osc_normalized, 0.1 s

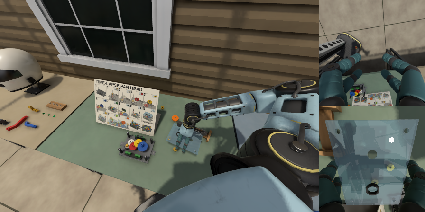R 307 -311 80, -1 -1 -100, -55 83 0, 112, tips 18 -71 128, 19 73 127, -19 73 127, -19 -71 128. L 236 471 372, 0 0 -100, 82 57 0, 40, tips 19 28 131, 19 -28 131, -19 -28 131, -19 27 131. Base. Head -30 48. Camera 120 -39 676, 58 -33 -74, -50 -87 0

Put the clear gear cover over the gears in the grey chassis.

[0.022, 0.129, 0.014, -0.003, -0.001, 0.023, -1.00, 0.000, 0.000, 0.000, 0.000, 0.000, 0.000, 0.000, 0.000, 0.000, 0.000, 0.000, 0.000, 0.000, 0.000, 0.000, 0.000, 0.000, 0.000, 0.28, 0.000, 0.000, 0.000, 0.000, 0.000, 0.000, 0.000, 0.000, 0.000, 0.000, 0.000, 0.000, 0.000, 0.000, 0.000, 0.000, 0.000]
